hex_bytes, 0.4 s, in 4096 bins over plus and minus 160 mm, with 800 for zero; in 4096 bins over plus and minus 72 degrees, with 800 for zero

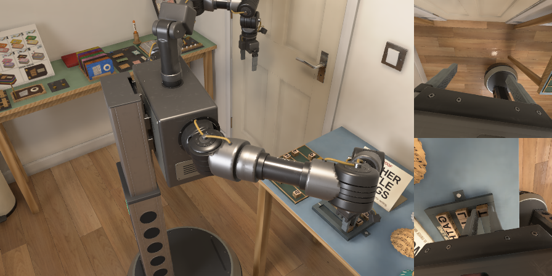R 432 1040 793, 0 100 0, -85 0 -53, 23. L 159 845 1587, 0 100 0, 36 0 -93, 110. Base. Camera 1070, -3 63 78, 100 4 0

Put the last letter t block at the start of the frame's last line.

81980383C800800800FFF800800800800800800000800800800
